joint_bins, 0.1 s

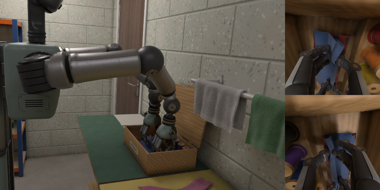R joints 103 12 -127 78 -58 24 -23, 586 -94 42, -8 4 -100, -100 0 8, 0, tips 0 -12 145, 23 16 147, 0 4 139, -23 17 147. L joints 103 8 -127 77 -58 25 -19, 579 60 45, -8 -4 -100, 100 0 -8, 1, tips 0 10 145, 23 -14 146, 0 -8 146, -23 -14 146. Torso joints 724. Base. Camera 123 -1052 527, 33 92 -20, 94 -33 6

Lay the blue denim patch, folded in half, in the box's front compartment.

129 130 129 132 129 123 130 52 128 124 128 128 130 128 128 133 129 128 131 128 129 130 129 132 129 123 131 41 128 132 128 128 125 128 128 124 128 128 125 128 128 128 128 128
